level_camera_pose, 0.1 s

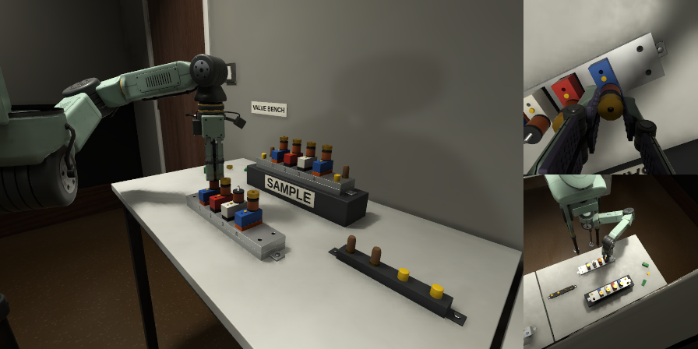R -123 209 651, 0 100 0, -28 0 96, 24. Base. Camera 1175, 0 32 95, 100 -1 0
R469552413500600500472500596024 B500500500

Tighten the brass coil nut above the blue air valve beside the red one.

R469552413500600500525500597013
